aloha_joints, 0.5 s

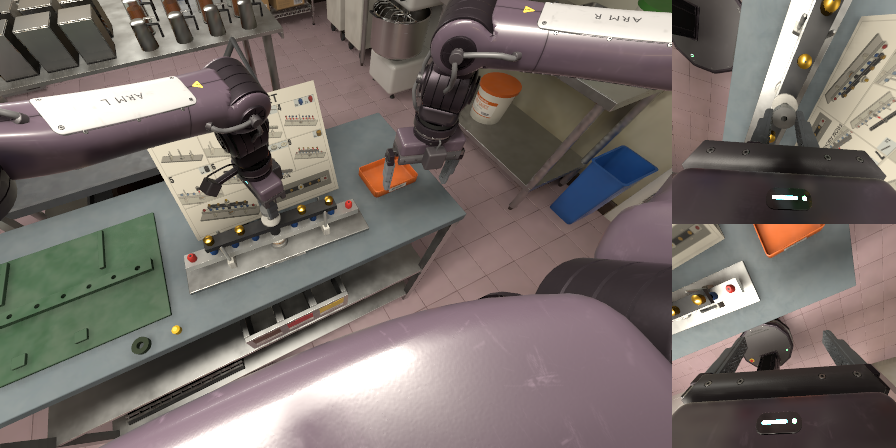R joints 122 68 -123 114 -83 9 148, 419 -332 1023, -1 0 -100, -26 -97 0, 110. L joints 100 0 -113 71 -71 16 90, 518 -34 958, 0 0 -100, 95 30 0, 31. Torso joints 781. Base. Camera 121 -30 1478, 49 -21 -85, -39 -92 0
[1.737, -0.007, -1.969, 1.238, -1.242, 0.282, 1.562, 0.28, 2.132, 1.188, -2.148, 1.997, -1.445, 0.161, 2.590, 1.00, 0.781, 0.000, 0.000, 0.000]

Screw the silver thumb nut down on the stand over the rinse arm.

[1.707, -0.019, -1.983, 1.214, -1.223, 0.268, 1.555, 0.00, 2.132, 1.189, -2.148, 1.997, -1.445, 0.161, 2.589, 1.00, 0.781, 0.000, 0.000, 0.000]
